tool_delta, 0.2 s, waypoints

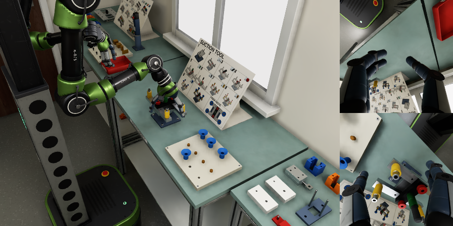R -17 849 1056, -4 100 -3, -96 -3 28, 126, tips 0 -73 146, 12 71 147, -12 72 147. L -301 782 1388, 24 96 10, 16 -14 98, 42, tips 0 30 145, 12 -29 146, -12 -29 146. Base. Camera 970, 0 63 78, 100 1 0

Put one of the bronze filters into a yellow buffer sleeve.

R500500493500499500494t500508499i500493499m500493499 L500500500500500500501t500500500i500501500m500501500 B500500500
